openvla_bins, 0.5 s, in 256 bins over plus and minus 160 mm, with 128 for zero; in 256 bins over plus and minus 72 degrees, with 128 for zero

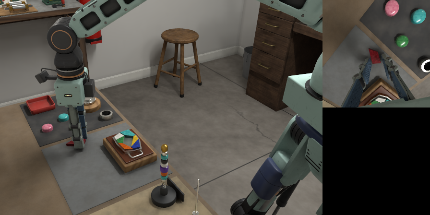R -217 77 871, -1 85 53, 0 -53 85, 32. Base. Camera 548, 1 -85 -52

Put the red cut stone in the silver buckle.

129 124 126 128 128 127 35 128 128 128
